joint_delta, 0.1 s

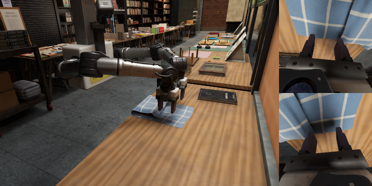R joints 107 21 -116 67 112 -80 -54, 654 -164 66, 0 -1 -100, 100 6 0, 52. L joints 99 3 -100 55 103 -87 -36, 642 -12 68, 0 0 -100, -100 -6 0, 52. Torso joints 155. Camera 949 -854 472, -50 77 -40, 85 53 -3

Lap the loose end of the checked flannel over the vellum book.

R494494502479500496493503 L493494506473501502476503
